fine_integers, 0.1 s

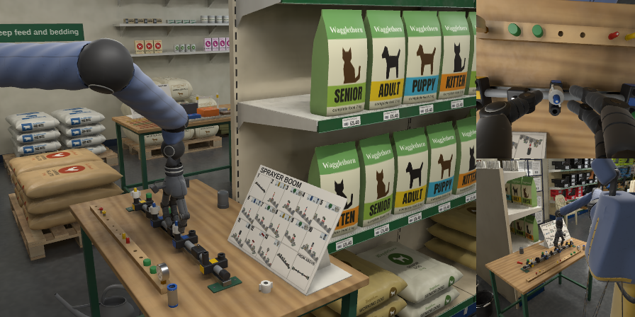R 335 -783 961, 0 0 -100, 70 72 0, 45, tips 0 -35 177, 15 34 178, -15 33 178. Base. Camera -946 -1318 1584, 93 23 -28, 24 -97 -1
33517,-78305,96112,-11850,-29088,-70,4550,0,-3454,17651,1517,3403,17788,-1517,3289,17807,0,0,0

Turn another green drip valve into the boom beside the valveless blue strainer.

33515,-78221,98042,-11334,-29279,-76,3617,0,-2754,17451,1517,2903,17688,-1517,2789,17707,0,3,2
